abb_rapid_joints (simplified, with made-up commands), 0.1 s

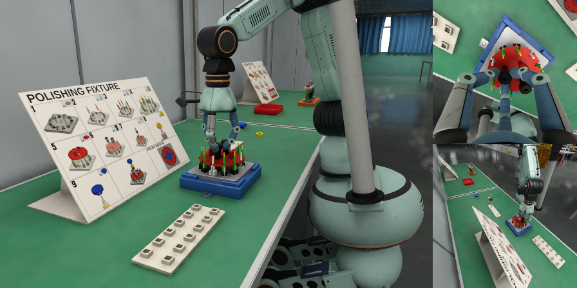R joints -55 2 111 -12 60 147, 242 313 113, 0 0 -100, 6 -100 0, 20, tips 0 -18 146, 15 9 147, -15 10 147. Torso joints 102. Base. Camera -66 1028 347, 38 -88 -29, -92 -40 0
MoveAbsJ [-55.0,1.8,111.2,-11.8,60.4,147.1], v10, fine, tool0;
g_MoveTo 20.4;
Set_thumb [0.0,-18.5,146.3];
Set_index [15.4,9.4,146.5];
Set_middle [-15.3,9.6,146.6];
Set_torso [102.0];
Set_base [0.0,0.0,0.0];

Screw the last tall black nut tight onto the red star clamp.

MoveAbsJ [-55.1,1.7,111.4,-11.7,60.4,166.8], v10, fine, tool0;
g_MoveTo 5.5;
Set_thumb [0.0,-11.7,143.3];
Set_index [2.7,3.6,140.4];
Set_middle [-4.7,2.3,141.4];
Set_base [-0.1,0.2,0.0];
